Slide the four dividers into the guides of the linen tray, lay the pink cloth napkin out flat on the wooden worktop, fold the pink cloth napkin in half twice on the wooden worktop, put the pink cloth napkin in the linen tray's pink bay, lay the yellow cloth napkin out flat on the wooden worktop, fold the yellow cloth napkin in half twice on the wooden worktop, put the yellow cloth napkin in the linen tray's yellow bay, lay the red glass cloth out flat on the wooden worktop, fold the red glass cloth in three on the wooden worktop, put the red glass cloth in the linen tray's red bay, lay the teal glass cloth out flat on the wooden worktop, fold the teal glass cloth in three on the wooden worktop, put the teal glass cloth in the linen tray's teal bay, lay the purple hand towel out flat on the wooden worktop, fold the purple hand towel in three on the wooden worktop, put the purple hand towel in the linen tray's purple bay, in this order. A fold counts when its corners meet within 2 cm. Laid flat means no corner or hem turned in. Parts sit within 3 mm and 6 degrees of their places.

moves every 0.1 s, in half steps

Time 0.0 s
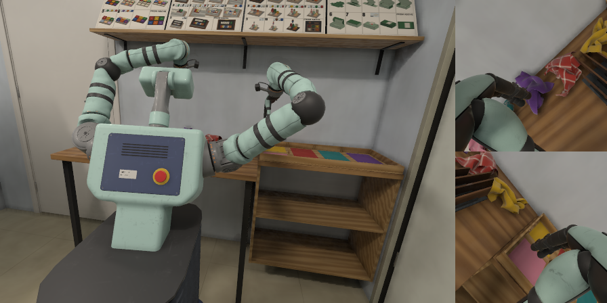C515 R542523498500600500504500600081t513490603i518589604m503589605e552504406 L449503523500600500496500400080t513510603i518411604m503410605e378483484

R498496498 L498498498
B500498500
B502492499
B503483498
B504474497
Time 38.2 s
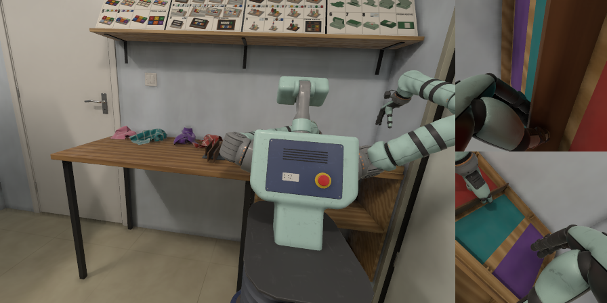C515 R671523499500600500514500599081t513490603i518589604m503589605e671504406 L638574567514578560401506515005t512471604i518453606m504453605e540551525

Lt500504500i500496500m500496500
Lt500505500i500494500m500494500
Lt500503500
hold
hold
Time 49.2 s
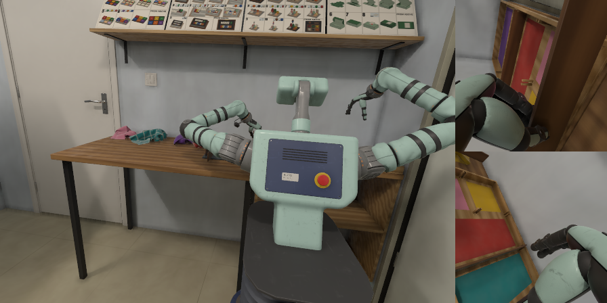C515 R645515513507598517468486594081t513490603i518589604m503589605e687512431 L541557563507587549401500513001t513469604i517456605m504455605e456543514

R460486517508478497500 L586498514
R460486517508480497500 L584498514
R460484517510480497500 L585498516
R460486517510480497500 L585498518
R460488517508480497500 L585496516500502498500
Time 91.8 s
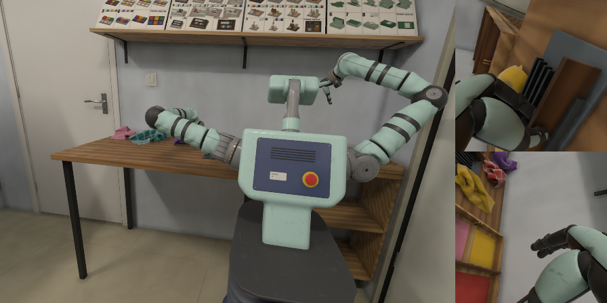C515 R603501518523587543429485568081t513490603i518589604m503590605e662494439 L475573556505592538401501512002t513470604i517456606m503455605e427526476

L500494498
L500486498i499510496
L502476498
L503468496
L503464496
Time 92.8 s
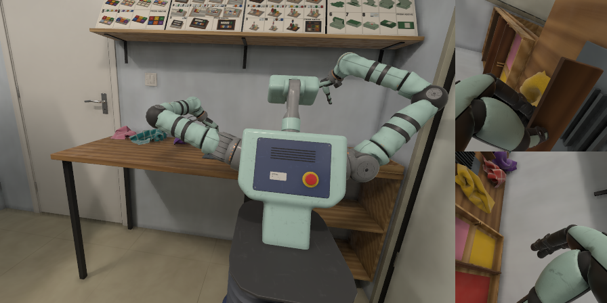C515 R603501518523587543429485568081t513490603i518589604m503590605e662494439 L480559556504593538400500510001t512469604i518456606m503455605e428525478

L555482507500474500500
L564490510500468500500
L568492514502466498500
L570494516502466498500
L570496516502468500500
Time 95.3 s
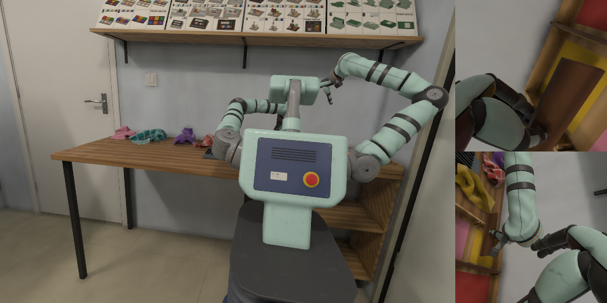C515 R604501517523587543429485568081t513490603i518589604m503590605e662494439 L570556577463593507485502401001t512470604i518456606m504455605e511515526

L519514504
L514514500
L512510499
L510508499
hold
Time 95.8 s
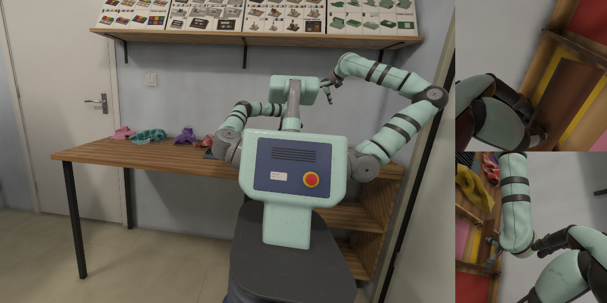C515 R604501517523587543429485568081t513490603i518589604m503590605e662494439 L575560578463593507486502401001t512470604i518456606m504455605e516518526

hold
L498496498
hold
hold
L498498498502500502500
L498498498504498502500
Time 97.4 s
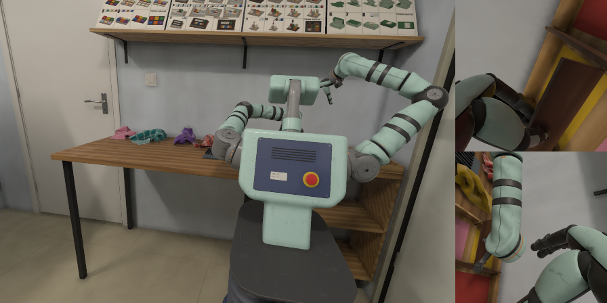C515 R604501518523587543429485568081t513490603i518589604m503590605e662494439 L574563579460590516488513401001t513470604i518456606m504455605e517519526

L498504498
L498502498
hold
hold
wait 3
L494496497i499508497
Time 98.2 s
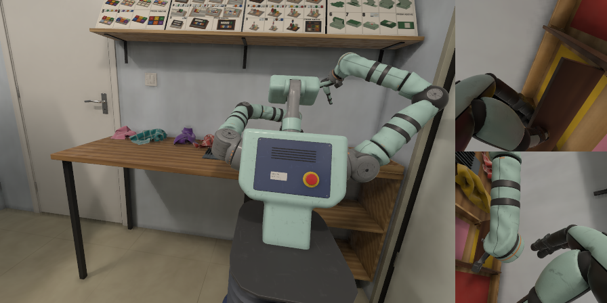C515 R604501517523587543429485568081t513490603i518589604m503590605e662494439 L574564579460590516488513401001t513470604i517456606m504455605e517519526

hold
hold
hold
L500496498
L500498498
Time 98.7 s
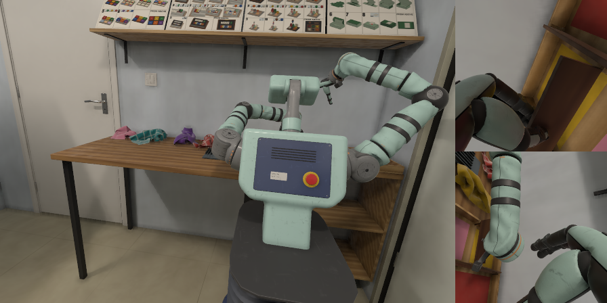C515 R604501517523587543429485568081t513490603i518589604m503590605e662494439 L574564579460590516488513401001t513469604i517456606m504455605e516519526

L502498496498502500500
L502498496498504498500
L500498498498504498500
hold
L498498498500502500500
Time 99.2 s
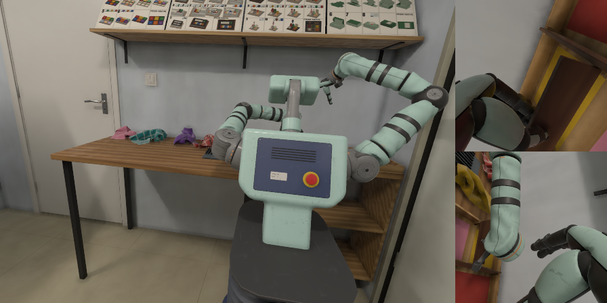C515 R604501518523587543429485568081t513490603i518589604m503590605e662494439 L575565578461591516486511402001t513469604i517456606m504455605e516520526

hold
hold
L498496496
L498496496500502498500
hold
L498496496500504498500
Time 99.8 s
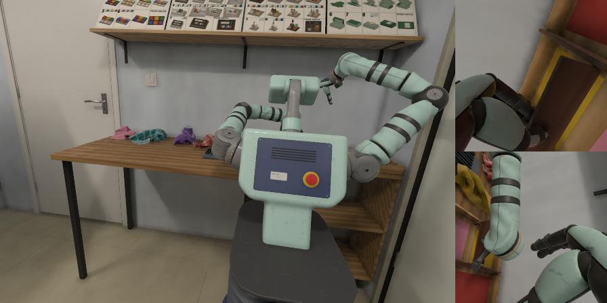C515 R604501517523587543429485568081t513490603i518589604m503590605e662494439 L575565578462591516485511402001t513469604i517456606m504455605e515520527

L496496497500504498500e496498500
L496500498
L498502498
L498506496500502500500
L498504498
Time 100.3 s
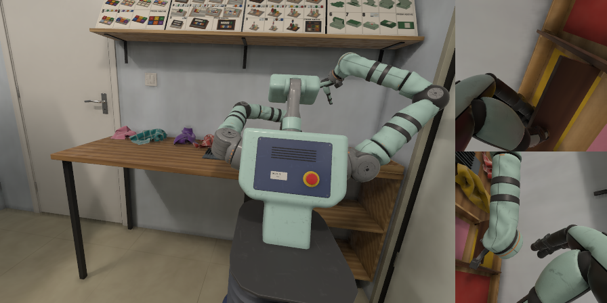C515 R604501517523587543429485568081t513490603i518589604m503590605e662493439 L575566578463591517482511402001t513469604i517456606m504455605e514519527

L498502498
hold
hold
hold
hold
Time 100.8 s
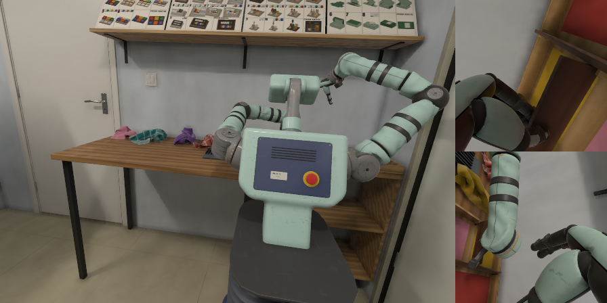C515 R604501517523587543429485568081t513490603i518589604m503590605e662493439 L575567578463591517482511402001t513469604i517456606m504455605e514520527

L498498498
L498500498
L498502498
L498504498
L498506498
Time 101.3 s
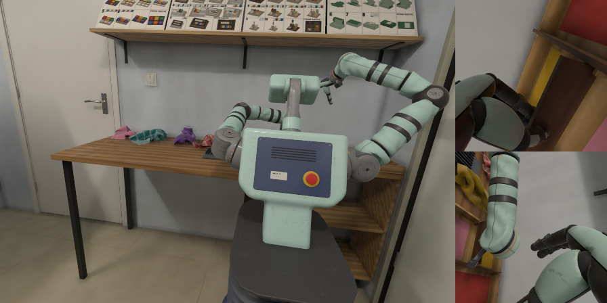C515 R604501517523587543429485568081t513490603i518589604m503590605e662493439 L575568578463591517482511402001t513469604i517456606m504455605e514520527

L498504496
L498504496
L496504498
L498506498t501488496i500510496
L498506498
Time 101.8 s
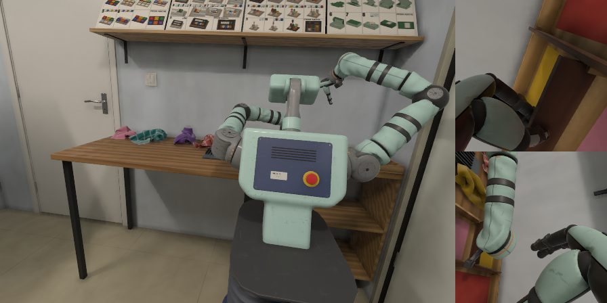C515 R604501517523587543429485568081t513490603i518589604m503590605e662493439 L575570578463591517482511402001t513469604i517456606m504455605e514522527

L498506498
L498506498
L498506498
L498504498
L500504498
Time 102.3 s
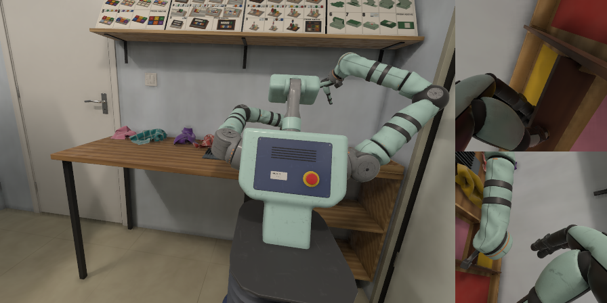C515 R604501517523587543429485568081t513490603i518589604m503590605e662493439 L575573578463591517482511402001t513469604i518456606m504455605e514523528

L500506496
L498504496
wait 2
Lt500494498i500505498m500502499
Lt500501500i500501500m500501500
Li500499500m500499500
Lt500502500i499499500m500498500
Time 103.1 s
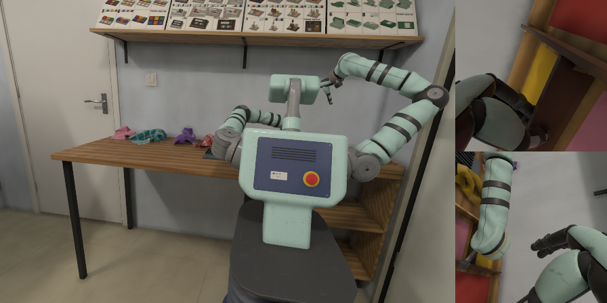C515 R604501518523587543429485568081t513490603i518589604m503590605e662493439 L575574578463591517482511402004t513471604i518454606m504454605e515523528

hold
hold
Lt500504500i500495499m500495500
L498492498t500505500i500491499m500493500
L498478498t500504500i500493499m500495500
L498460498t500503500i500494500m500496500
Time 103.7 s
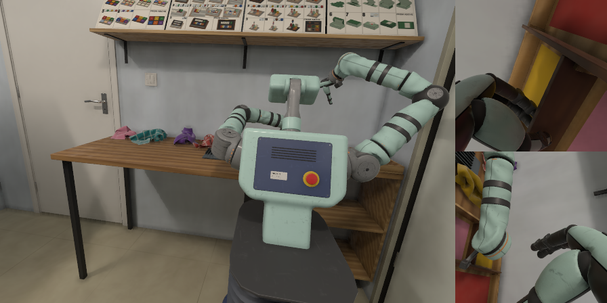C515 R604501518523587543429485568081t513490603i518589604m503590605e662493439 L575572578463591517482511402016t512476604i517447605m504447605e514523528

L496446497500500498500t500503500i500496500m500496500
L491442493
L480438480497500494500t500503500i500497500m499496500
L463436460494498487500
L450432450492498483500t500504500i500496500m500496500
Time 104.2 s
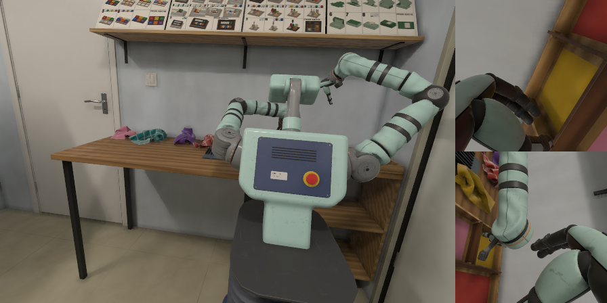C515 R604501518523587543429485568081t513490603i518589604m503590605e662493439 L571557574468594515483510402024t512479604i517442605m503442605e507514526

L445432448492500483500
L447432448492500483500t500504500i500496500m500496500
L447432448490498483500
L447432448490498483500t501504500i500497500m500497500
L447432448490498485500
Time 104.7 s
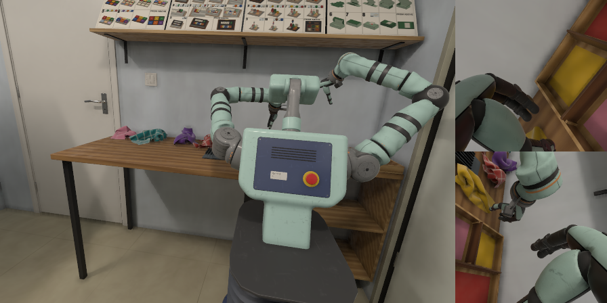C515 R604501518523587543429485568081t513490603i518589604m503590605e662493439 L557539560484598509484506401034t512484604i517437605m503437605e486503519

L447430446490498485500t500504501i500496500m500497500
L447430444490498483500m500497500
L452438449492500485500t500503500i500497500m500497500
L463454462493500489500
L477470477495500493500
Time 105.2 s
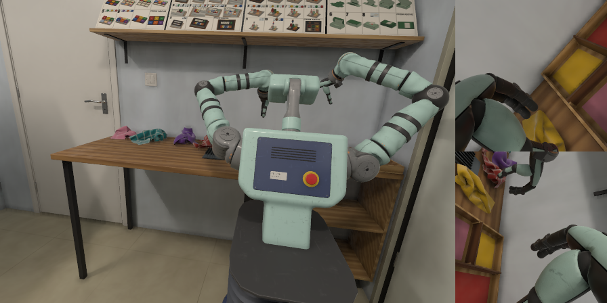C515 R604501517523587543429485568081t513490603i518589604m503590605e662493439 L545523547499600502485501401043t513488604i518433605m503433605e470498510

L491486489
hold
hold
hold
hold
hold
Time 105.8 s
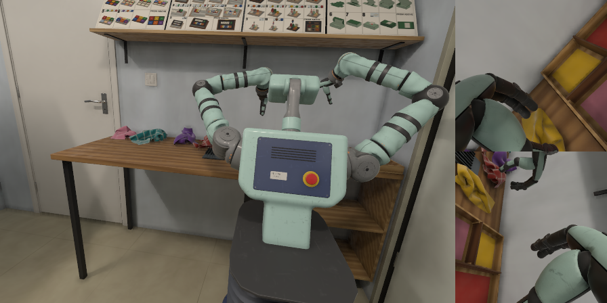C515 R604501517523587543429485568081t513490603i518589604m503590605e662493439 L544522545500600501485501401044t513489604i518433605m503433605e468498509

B500503500
B500508500
B500513500
B500518500
B500523500
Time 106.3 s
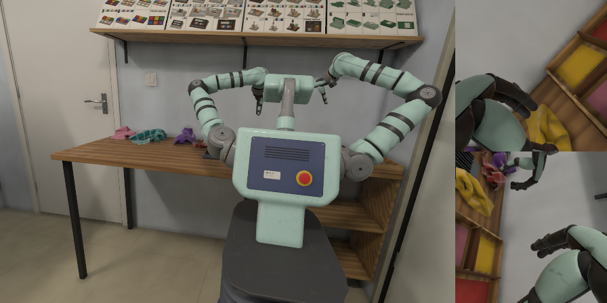C515 R597501518523587543429485568081t513490603i518589604m503590605e657493440 L537522546500600501485501401044t513489604i518433605m503433605e463498509

B500528500
B500533500
B500537499
B500542499
B499546500
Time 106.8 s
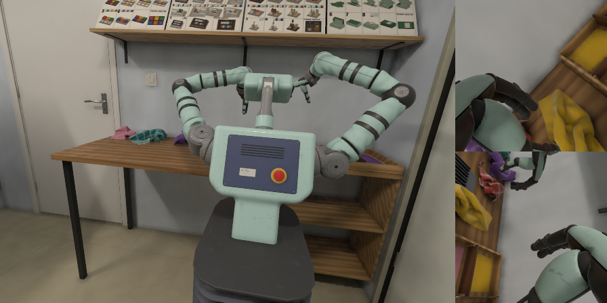C515 R578501521523587543429485569081t513490603i518589604m503590605e638493442 L518522549500600501485501401044t513489604i518433605m503433605e444498512

B499550500
B500554500
B500558500
B500561499
B500563499
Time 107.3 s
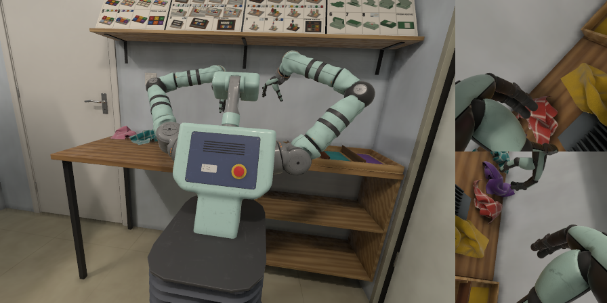C515 R550501525523587543429485569081t513490603i518589604m503590605e608493447 L490522553500600501485501401044t513489604i518433605m504433605e414498517

B500566500
B500568500
B500570499
B499571499
B499572499
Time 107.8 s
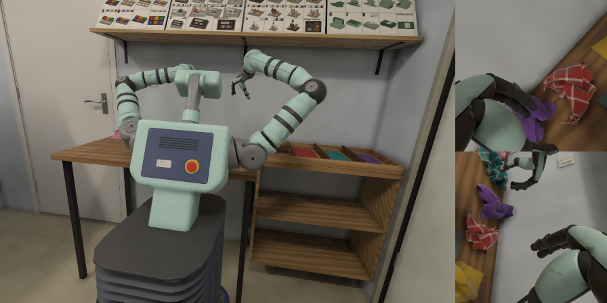C515 R512501531523587543429485569081t513490603i518589604m503590605e570493452 L453522559500600501485501401044t513489604i518433605m503433605e377498522

B500573500
B500574500
B500573499
B500572499
B500572500
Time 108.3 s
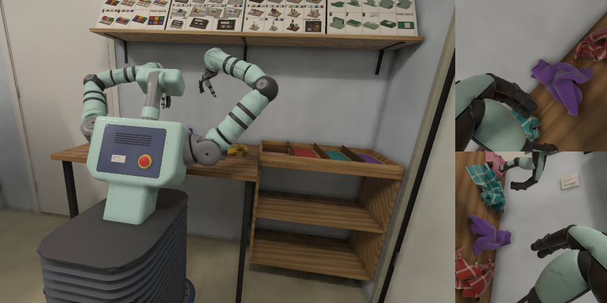C515 R469501537523587543429485569081t513490603i518589604m503590605e530493458 L409522566500600501485501401044t513489604i518433605m503433605e337498529

B499571500
B499569499
B500566499
B500564500
B500562500
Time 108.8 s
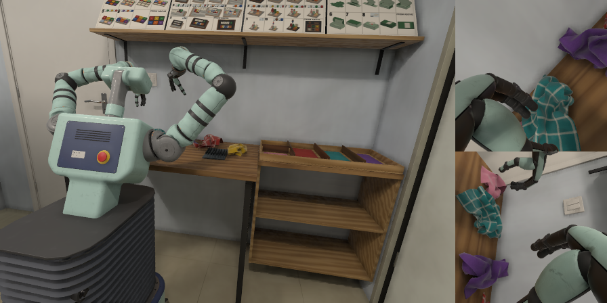C515 R432501543524587543429485569081t513490603i518589604m503590605e493493463 L372522571500600501485501401044t513489604i518433605m504433605e300498534

B500559499
B500555499
B500552500
B500548500
B500543499
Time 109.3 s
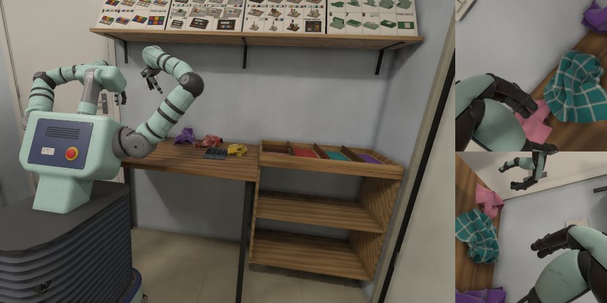C515 R403501547524587543429486569081t513490603i518589604m503590605e464493467 L344522576500600501484501401044t513489604i518433605m503433605e271498539

B500539499
B499535500
B499530500
B500525500
B500520500
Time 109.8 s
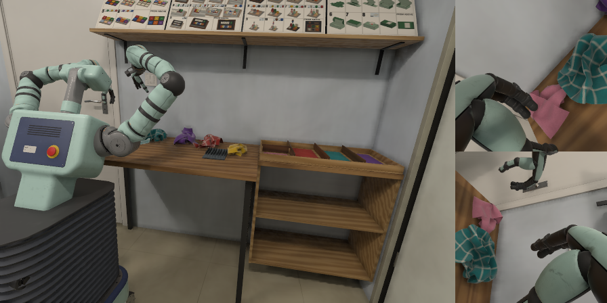C515 R386501549524587543429485569081t513490603i518589604m503590605e445493470 L327522578500600501484501401044t513489604i518433605m503433605e253498542

B500514500
L504496498 B500509500
hold
hold
hold
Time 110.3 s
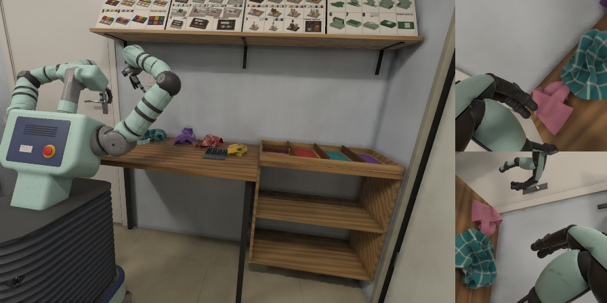C515 R383501550524587543429485569081t513490603i518589604m503590605e441493471 L324522579500600501484501401044t513489604i518433605m503433605e248498543

hold
hold
hold
hold
hold
L485502496500506500500
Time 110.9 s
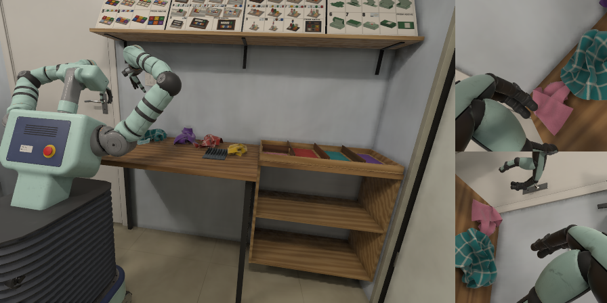C515 R384501550524587543429485569081t513490603i518589604m503590605e441493471 L324522579500600501484501401044t513489604i518433605m504433605e249498543

L471508495500514500500
L453514494500522500500
L439518491500526500500
L434520490500528500500
L437522492498530500500
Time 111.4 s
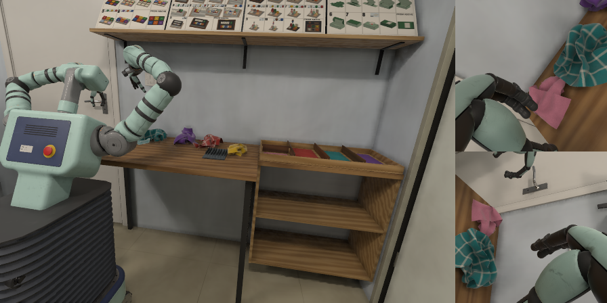C515 R384501550524587543429485569081t513490603i518589604m503590605e441493471 L311527577500600501464501407044t513489604i518433605m504432605e233507539

L437524492498530500500
L437524494500530500500
L439522491500530502500
L439522491498528502500
L439520491498528500500
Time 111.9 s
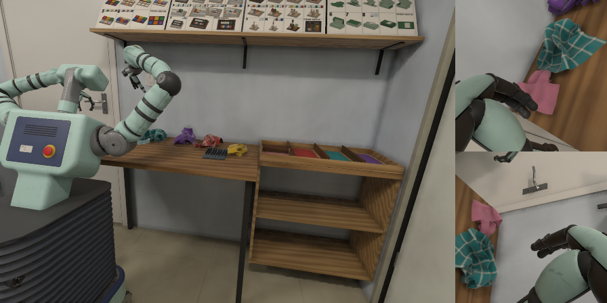C515 R384501550524587543429485569081t513490603i518589604m503590605e441493471 L296534576500600501441501419044t513489604i517433605m504432605e217518527

L441518493500528500500
L451514494500524502500
L465510494498518502500
L483504496
L498500498500502500500
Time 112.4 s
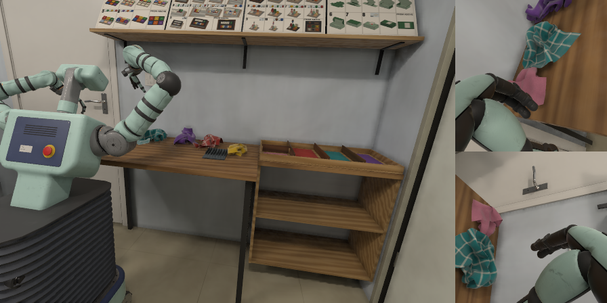C515 R384501550524587543429485569081t513490603i518589604m503590605e441493471 L282538574500600500425500433044t513489604i517433605m504432605e211521517

hold
hold
hold
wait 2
L504498498
hold
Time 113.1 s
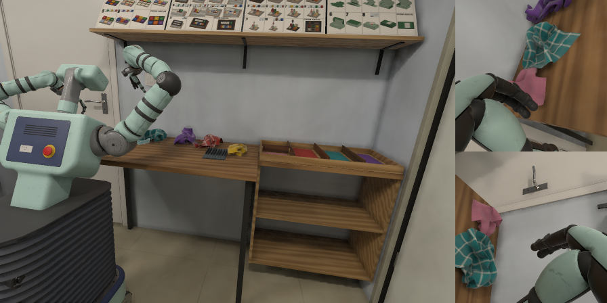C515 R384501550524587543429485569081t513490603i518589604m503590605e441493471 L283539574500600501425500433044t513489604i517433605m504432605e211521517

hold
hold
R504496498
R514490498501504506500
R534482502502508516500
R561476505503514528500e533530488
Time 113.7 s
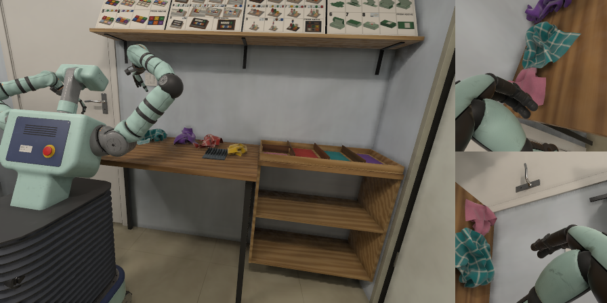C515 R389499551518589542434479572081t513490603i518589604m503590605e444495470 L283539574500600501425501433044t513489604i517433605m504432605e211521518

R585472506505518538500e544544483
R604472508504522550500e553560488
R619482514501522558500e560576495
R624498525498520567500e561590509
R617520538493516575500
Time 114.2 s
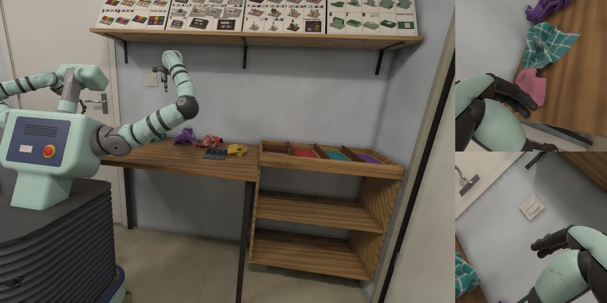C515 R417495556476587543469451581081t513490603i518589604m503590605e459514468 L283539574500600501425501433044t513489604i517433605m504432605e211521517

R595546557485508578500e548614551
R562568579479500579500e532616581
R510580602473490576500e513610605 Le503500506
R458588620469480562500e487598630
R413588627474476535500e459578648
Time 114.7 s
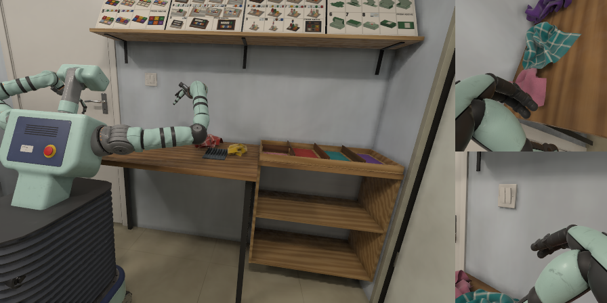C515 R424513578425562522493459591081t513490603i518589604m503590605e465544492 L283538574500600501425500433044t513489604i517433605m504432605e211521518

R381596629485474506500
R350594623493470479500
R323586606499468462500
R306574580504466451500
R303562550507466445500
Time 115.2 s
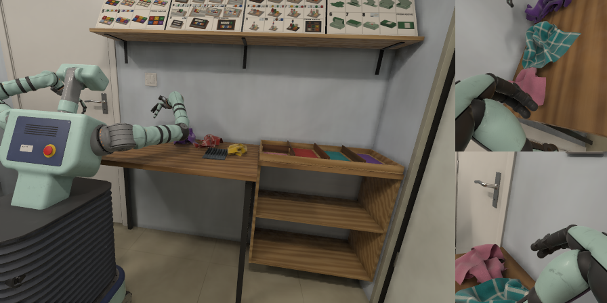C515 R376541610441580492454475585081t513490603i518589604m503590605e439550532 L283539574500600500425500433044t513489604i517433605m504432605e210521517

R314548524513466442500
R336536508517468444500
R363528496518474446500e386454540
R390520491518478451500e402456524
R418512490518482462500e419466514
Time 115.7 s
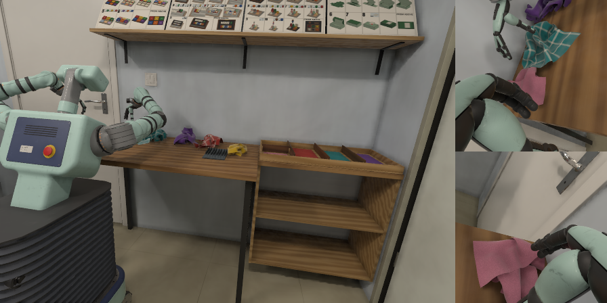C515 R338551612489599495426495567081t513490603i518589604m503590605e406538547 L283539574500600501425500433044t513489604i517433605m504432605e211522518

R446504488515488472500
R471502489510494483500
R487498493505496491500
hold
L502496498
hold
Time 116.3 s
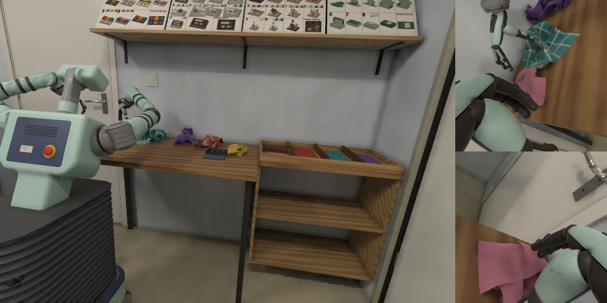C515 R332552611500600500422500563081t513490603i518589604m503590605e398535548 L283539574500600501425500433044t513489604i517433605m504432605e211522518

hold
hold
R498508502t500503501i500497501m500497500
R491520507t500508502i500495501
R487530512t500502500i500499500m500498500
R486536514t500505500i500496500m500494500
